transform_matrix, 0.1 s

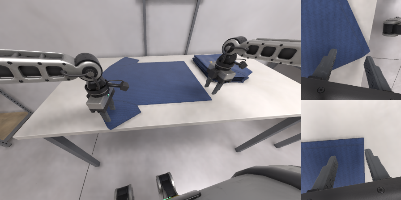R 443 -434 63, 0 0 -100, -100 1 0, 51. L 408 82 61, 0 0 -100, -96 29 1, 52. Base. Head -14 46. Camera 118 -20 404, 68 -17 -72, -25 -97 0
right matrix: -0.008 -1.000 0.000 0.443 -1.000 0.008 0.003 -0.434 -0.003 0.000 -1.000 0.063; gripper: 0.051
left matrix: -0.292 -0.957 -0.005 0.408 -0.957 0.292 0.004 0.082 -0.002 0.006 -1.000 0.061; gripper: 0.052
base: 0.000 0.000 0.000
head: -0.248 0.799

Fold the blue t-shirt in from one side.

right matrix: -0.104 -0.995 0.000 0.444 -0.995 0.104 0.003 -0.435 -0.003 0.000 -1.000 0.045; gripper: 0.046
left matrix: -0.216 -0.976 -0.005 0.407 -0.976 0.216 0.003 0.083 -0.002 0.006 -1.000 0.045
head: -0.248 0.797
